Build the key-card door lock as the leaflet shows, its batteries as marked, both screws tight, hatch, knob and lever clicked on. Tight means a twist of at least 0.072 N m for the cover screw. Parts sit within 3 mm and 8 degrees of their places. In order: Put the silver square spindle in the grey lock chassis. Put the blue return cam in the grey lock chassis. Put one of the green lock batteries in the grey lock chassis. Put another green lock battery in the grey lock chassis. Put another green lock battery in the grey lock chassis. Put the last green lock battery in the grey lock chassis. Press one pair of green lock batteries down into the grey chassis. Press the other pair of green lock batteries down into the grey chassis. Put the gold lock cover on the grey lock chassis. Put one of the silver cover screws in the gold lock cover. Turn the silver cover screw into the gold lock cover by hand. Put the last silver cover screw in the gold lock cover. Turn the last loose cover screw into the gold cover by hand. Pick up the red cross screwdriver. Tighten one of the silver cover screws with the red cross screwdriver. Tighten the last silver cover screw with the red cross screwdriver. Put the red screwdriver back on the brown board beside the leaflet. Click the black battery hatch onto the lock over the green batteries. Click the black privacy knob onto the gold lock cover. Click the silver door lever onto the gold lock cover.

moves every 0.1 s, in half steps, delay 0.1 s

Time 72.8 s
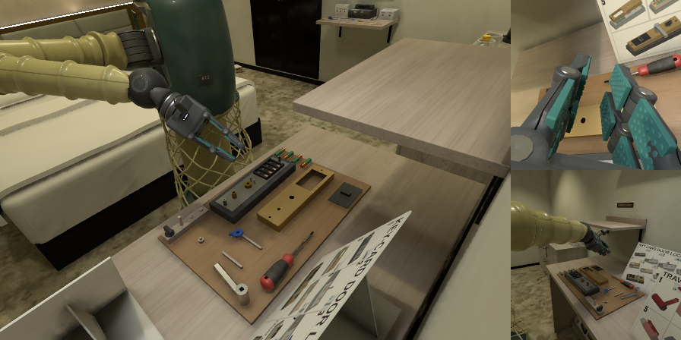C537 R481588383579550465439564454022e319538422

R533464501489488477500e509488499
R531466509491484478500e509490499
R530472517493480483500e511488498
R525480524495476485500e511486498
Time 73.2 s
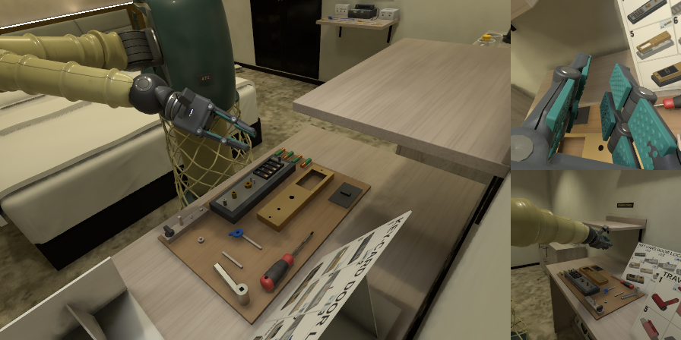C537 R488580384590533471456570444022e322534422

R521490531495474490500e511488498
R517498536498472495500
R512508538498470499500e513484498
R506518543500470506500e511484500
